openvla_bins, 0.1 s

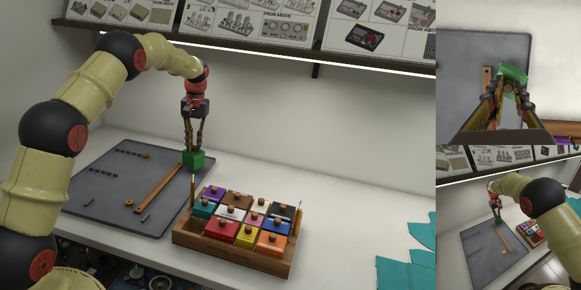R -87 2 1265, -5 89 45, 97 15 -18, 18. Base. Camera 1545, 6 -89 -45

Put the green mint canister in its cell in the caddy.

124 133 114 127 131 131 1 128 128 128
